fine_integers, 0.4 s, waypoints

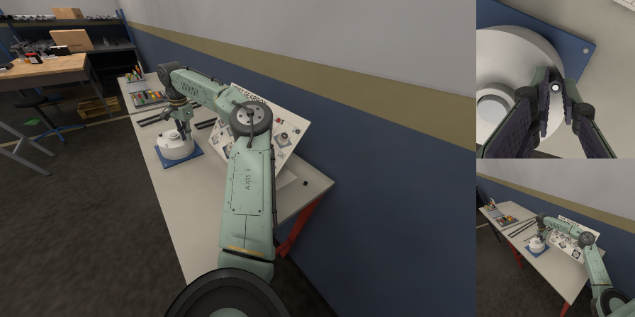R 845 126 95, 0 1 -100, -67 -74 -1, 12. Base. Head -8 42. Camera 239 -11 490, 73 -10 -67, -14 -99 0
84521,12574,9489,-29253,11283,-19,1232,0,0,0,-1404,7347

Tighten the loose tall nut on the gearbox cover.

84879,12567,9483,-20309,23990,-21,0,1,5,3,-1402,7347
